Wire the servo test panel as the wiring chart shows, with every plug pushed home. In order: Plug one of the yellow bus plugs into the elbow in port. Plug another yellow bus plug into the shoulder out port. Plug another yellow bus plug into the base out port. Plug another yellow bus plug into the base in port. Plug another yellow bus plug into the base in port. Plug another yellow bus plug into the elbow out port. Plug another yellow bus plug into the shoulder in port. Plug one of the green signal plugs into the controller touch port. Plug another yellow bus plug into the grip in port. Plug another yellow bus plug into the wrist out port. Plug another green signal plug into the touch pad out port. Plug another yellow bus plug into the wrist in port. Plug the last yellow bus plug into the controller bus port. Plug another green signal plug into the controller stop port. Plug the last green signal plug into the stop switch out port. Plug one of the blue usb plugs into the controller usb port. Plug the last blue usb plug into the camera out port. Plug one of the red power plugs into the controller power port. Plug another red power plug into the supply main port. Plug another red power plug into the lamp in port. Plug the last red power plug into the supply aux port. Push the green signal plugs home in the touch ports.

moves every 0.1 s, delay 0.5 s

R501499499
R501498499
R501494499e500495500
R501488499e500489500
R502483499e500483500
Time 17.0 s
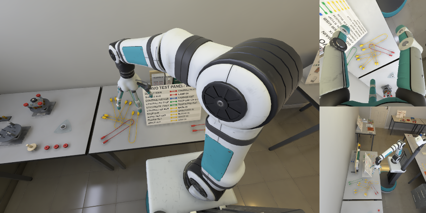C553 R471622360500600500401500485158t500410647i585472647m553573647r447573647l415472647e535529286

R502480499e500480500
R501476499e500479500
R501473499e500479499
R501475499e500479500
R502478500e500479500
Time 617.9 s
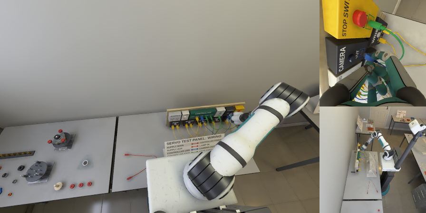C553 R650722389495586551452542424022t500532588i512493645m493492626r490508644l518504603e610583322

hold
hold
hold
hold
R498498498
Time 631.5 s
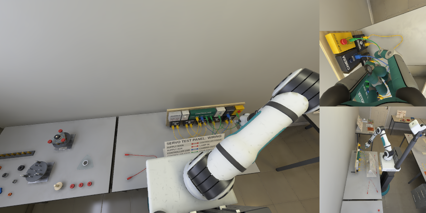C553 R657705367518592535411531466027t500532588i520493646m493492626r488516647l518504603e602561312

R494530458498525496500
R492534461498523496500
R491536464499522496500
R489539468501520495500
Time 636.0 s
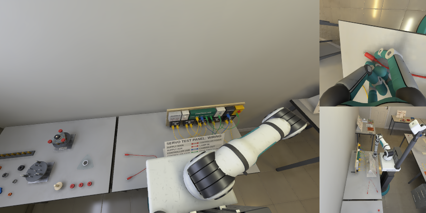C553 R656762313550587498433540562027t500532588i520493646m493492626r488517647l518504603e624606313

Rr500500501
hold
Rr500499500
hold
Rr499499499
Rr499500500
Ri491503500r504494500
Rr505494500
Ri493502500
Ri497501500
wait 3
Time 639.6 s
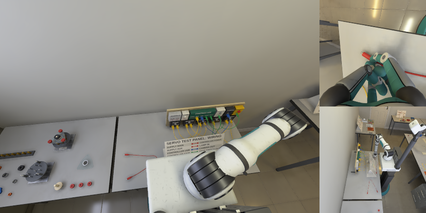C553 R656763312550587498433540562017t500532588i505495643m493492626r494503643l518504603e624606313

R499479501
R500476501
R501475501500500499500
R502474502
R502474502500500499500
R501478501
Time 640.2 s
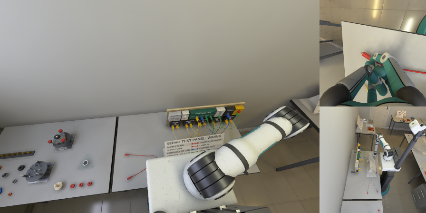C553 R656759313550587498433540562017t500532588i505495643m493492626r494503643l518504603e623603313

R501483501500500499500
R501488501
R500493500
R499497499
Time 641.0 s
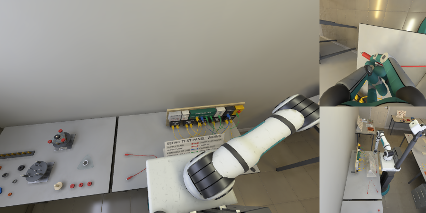C553 R658741314551586498433541562017t500532587i505495643m493492626r494503643l518504603e619585312

R499496499
R500492500499501500500
R501489501
R501486501
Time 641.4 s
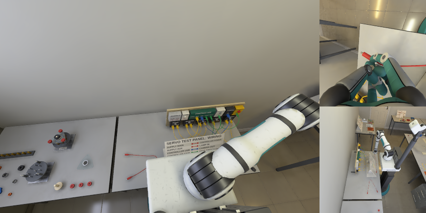C553 R658740314551586498434541562018t500532588i505495643m493492626r494503643l518504603e619585312

R501482501500500499500
R501478502
R502474502499500499500
R503471502
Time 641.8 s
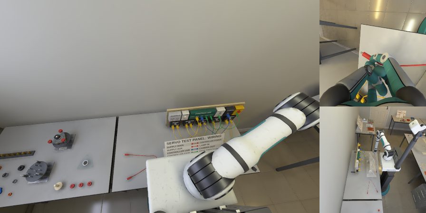C553 R659738315551586497434542562017t500532587i505495643m493492626r494503643l518504603e618583312

R503467503499501499500
R504464504500501498500
R504463504500500498500
R503463503500500498500
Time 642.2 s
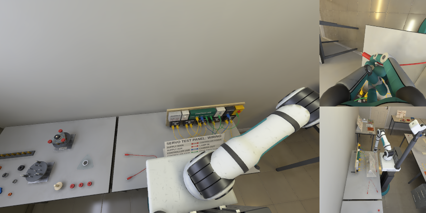C553 R659730315552585496434543562018t500532588i505495643m493492626r494503643l518504603e615577311

R504463503500500497500
R504464503500500497500
R504464504500500497500
R503463505500500496500
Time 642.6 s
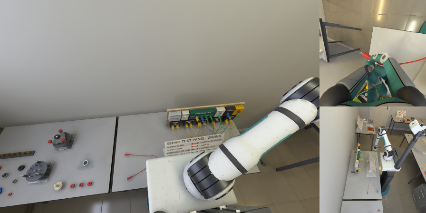C553 R661715317554584496436545562017t500532587i505495643m493492626r494503643l518504603e609565308

R503463505500500496500
R504463504500500496500
R504464504500499495500
R504464505500499495500
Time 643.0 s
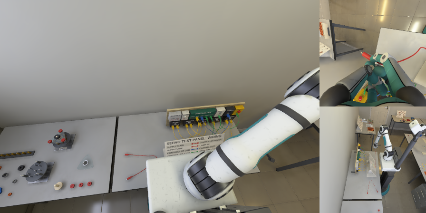C553 R664699319557582496437547562018t500532588i505495643m493492626r494503643l518504603e600553304

R504463505499500495500
R503463505499500495500
R503464504500500495500
R504464504500499495500
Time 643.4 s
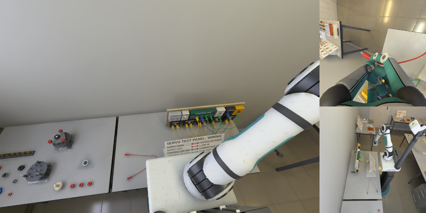C553 R666683321562578496440551562017t500532588i505495643m493492626r494503643l518504603e590544299

R504463504500499496500
R503463504500499496500
R503464505500499495500
R502464505499500495500
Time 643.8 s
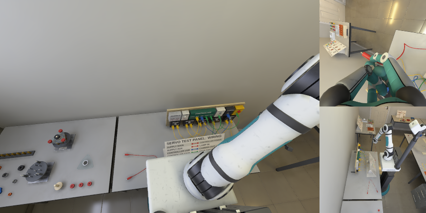C553 R668667323568573496444555561018t500532588i505495643m493492626r494503643l518504603e580537294

R502464505499500495500
R501464506500500495500
R500464507500500495500
R499464507500500495500
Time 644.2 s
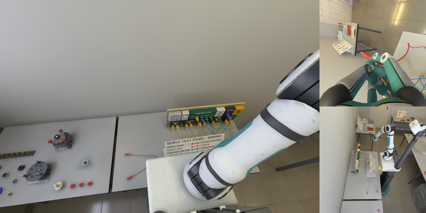C553 R669651325573569497447559560018t500532588i505495643m493492626r494503643l518504603e570532288

R499467507500501496500
R498471507500501497500
R498475507500501497500
R498477507500501497500
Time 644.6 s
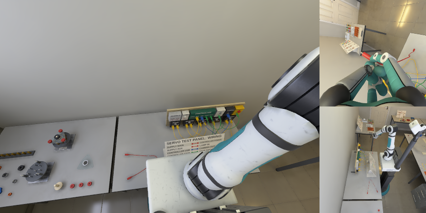C553 R670635328578563497451563560017t500532587i505495643m493492626r494503643l518504603e562529283

R498482506500501498500
R499485504500501498500
R499488504
R499492503
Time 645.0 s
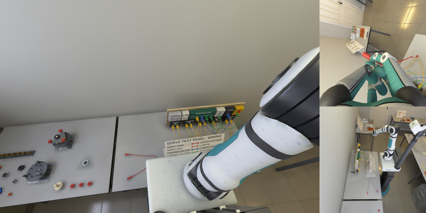C553 R670621331581558496455566560018t500532588i505495643m493492626r494503643l518504603e555528279

R499496501500501500500
hold
hold
hold
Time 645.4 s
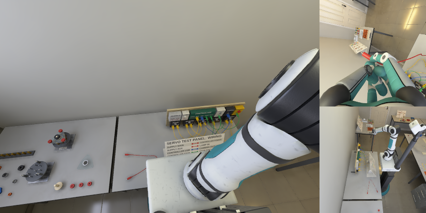C553 R669614334583556495458567561017t500532587i505495643m493492626r494503643l518504603e553527277

hold
hold
hold
R501500499
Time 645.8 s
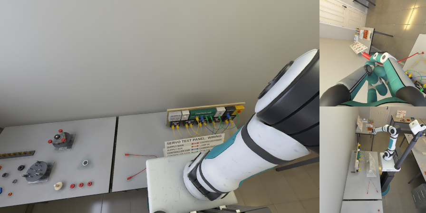C553 R669612334583556494459567561018t500532588i505495643m493492626r494503643l518504603e552527277

hold
hold
hold
hold
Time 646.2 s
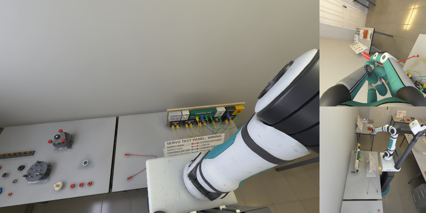C553 R669612334583556494459567561017t500532587i505495643m493492626r494503643l518504603e552527277

hold
hold
hold
hold
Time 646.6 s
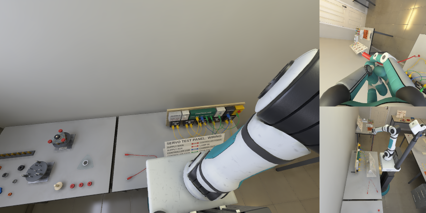C553 R669612334583556494459567561018t500532588i505495643m493492626r494503643l518504603e552527277

hold
hold
hold
hold
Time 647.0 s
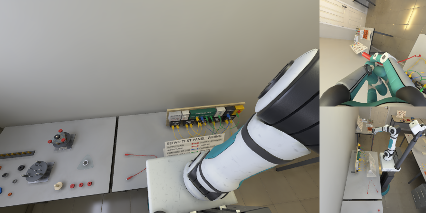C553 R669612334583556494459567561017t500532588i505495643m493492626r494503643l518504603e552527277

hold
hold
hold
hold
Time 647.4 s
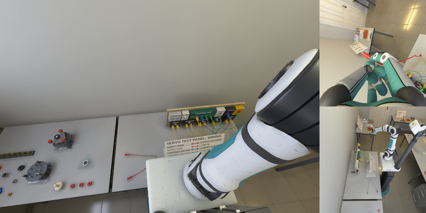C553 R669612334583556494459567561018t500532588i505495643m493492626r494503643l518504603e552527277

hold
hold
hold
hold
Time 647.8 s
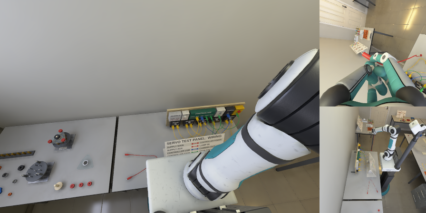C553 R669612334583556494459567561018t500532588i505495643m493492626r494503643l518504603e552527277

hold
hold
hold
hold
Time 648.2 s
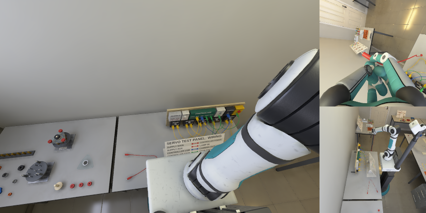C553 R669612334583556494459567561017t500532587i505495643m493492626r494503643l518504603e552527277

hold
hold
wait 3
R500497501
R499494503500500499500
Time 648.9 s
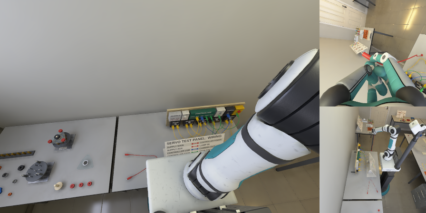C553 R669612334583556494459567561017t500532587i505495643m493492626r494503643l518504603e552527277

R498491505
R497489506500499499500
R496486508500499498500
R495485511
R493484514500499498500
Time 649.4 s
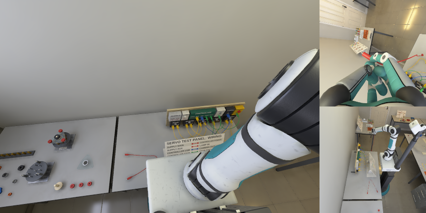C553 R669612334583556494459567561018t500532588i505495643m493492626r494503643l518504603e552527277

R491484516500499498500
R488483518500498498500
R486483521499498498500
R483483523500498498500
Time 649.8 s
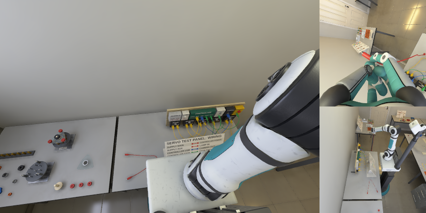C553 R668606338584554495460568561017t500532587i505495643m493492626r494503643l518504603e551527276

R481484524500497498500
R478483525500497498500
R474483526500497498500
R471486527500496498500
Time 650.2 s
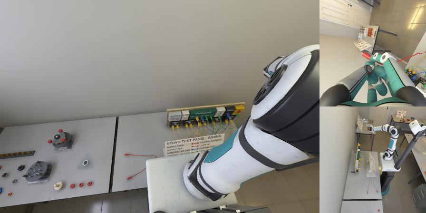C553 R663599345586551497461570560018t500532588i505495643m493492626r494503643l518504603e550527275

R469488526501495498500
R467491524501495498500
R464494522500494498500
R462496520500494499500
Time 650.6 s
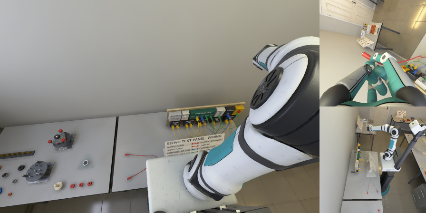C553 R654592356587548500461571558017t500532588i505495643m493492626r494503643l518504603e549527275

R460498517500494499500
R459500514500493499500
R458501512500492500500
R457501509500492500500
